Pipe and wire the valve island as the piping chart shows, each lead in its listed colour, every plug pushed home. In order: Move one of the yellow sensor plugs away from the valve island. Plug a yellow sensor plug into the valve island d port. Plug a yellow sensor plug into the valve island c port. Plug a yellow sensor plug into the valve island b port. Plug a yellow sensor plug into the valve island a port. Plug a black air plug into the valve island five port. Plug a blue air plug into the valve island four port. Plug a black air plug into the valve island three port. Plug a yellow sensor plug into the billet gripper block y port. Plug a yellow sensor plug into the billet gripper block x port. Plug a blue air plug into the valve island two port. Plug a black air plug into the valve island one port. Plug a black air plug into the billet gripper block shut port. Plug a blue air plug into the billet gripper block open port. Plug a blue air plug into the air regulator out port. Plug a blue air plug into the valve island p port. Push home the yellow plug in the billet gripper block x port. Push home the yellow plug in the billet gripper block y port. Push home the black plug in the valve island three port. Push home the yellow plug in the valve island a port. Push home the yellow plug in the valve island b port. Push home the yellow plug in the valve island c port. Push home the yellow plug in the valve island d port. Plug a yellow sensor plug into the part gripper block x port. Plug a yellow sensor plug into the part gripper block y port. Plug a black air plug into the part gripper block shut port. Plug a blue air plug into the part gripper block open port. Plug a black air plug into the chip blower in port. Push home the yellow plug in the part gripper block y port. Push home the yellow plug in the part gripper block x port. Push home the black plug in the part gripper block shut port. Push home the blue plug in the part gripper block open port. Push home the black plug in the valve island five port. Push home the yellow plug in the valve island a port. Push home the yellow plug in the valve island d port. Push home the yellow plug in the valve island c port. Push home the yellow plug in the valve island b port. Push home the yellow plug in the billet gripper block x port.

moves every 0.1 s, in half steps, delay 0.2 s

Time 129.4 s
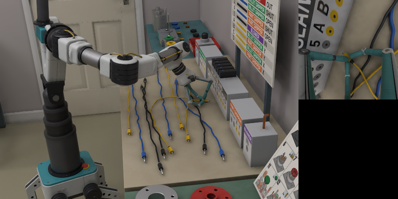C527 R555728672554584490417555509008t500495660i512503666m488504666e468649601

R501510498t500496505i495501499m504501499
R501506498t500495506i496502500m503501500
R501502498t500495506i497502500
R501496498t500496505m502501500
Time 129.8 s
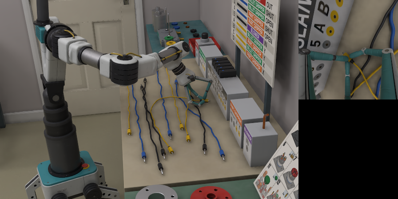C527 R555728672554583490417555509009t500494661i512504667m488504666e468649601

R500490500t500499503i496500499m504500499
R500482500t500501501i495499498m505499498
R498472499
R497460501t500500499i496500499m504499499
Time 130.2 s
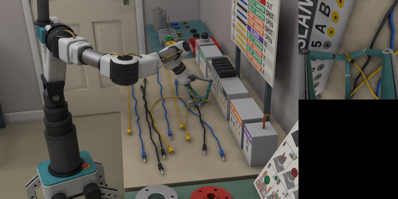C527 R555727672554583490417555509012t500490666i512505668m488506667e468649601

R497456501t500499500m503500499
R496464502i497500499
R496474502t500499501m502500499
Rt500499501i498500499
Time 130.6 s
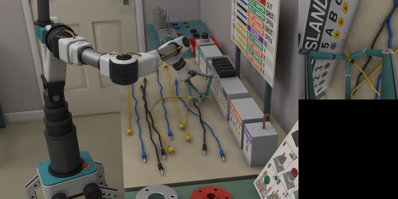C527 R556721672554583490417555509012t500490666i512505668m488506668e467648600

hold
R497496501
Rt500499500
hold
